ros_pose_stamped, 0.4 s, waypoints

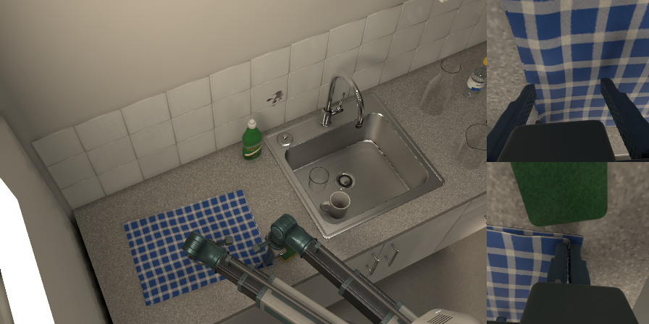R 304 460 929, -13 15 -98, -75 -66 0, 2. L 250 594 944, 26 -30 -92, 75 66 -1, 74. Camera -387 295 2710, 50 18 -85, 33 -95 -1
right_pose: {position: {x: 0.3038, y: 0.4596, z: 0.9290}, orientation: {x: -0.906, y: 0.412, z: 0.089, w: 0.042}}
right_gripper: {position: 0.0018}
left_pose: {position: {x: 0.2496, y: 0.5944, z: 0.9436}, orientation: {x: 0.405, y: 0.891, z: -0.088, w: 0.183}}
left_gripper: {position: 0.0736}

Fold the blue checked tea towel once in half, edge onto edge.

right_pose: {position: {x: 0.3033, y: 0.4596, z: 0.9272}, orientation: {x: -0.908, y: 0.413, z: 0.066, w: 0.034}}
right_gripper: {position: 0.0000}
left_pose: {position: {x: 0.2500, y: 0.5944, z: 0.9432}, orientation: {x: 0.405, y: 0.892, z: -0.085, w: 0.183}}
